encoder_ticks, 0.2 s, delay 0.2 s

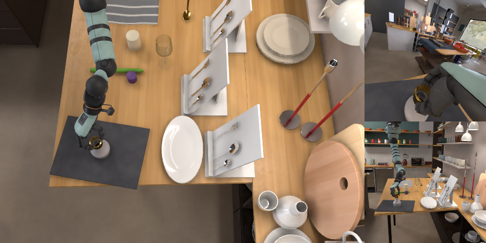R joints 1 35 49 34 -40 33, 683 -124 116, 33 10 -94, 49 -87 8, 38, tips 15 18 125, 23 71 125, 5 70 125, -12 42 56, -28 39 51. Torso joints 570. Base. Camera 1165 105 1387, -35 9 -93, 24 97 0
2059,2441,2610,2439,1594,2421,38,15,18,125,23,71,125,5,70,125,-12,42,56,-28,39,51,570,0,0,2048

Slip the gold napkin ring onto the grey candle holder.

2069,2433,2620,2411,1593,2413,23,16,34,122,22,63,123,5,62,123,-12,42,57,-27,39,52,570,0,0,2048
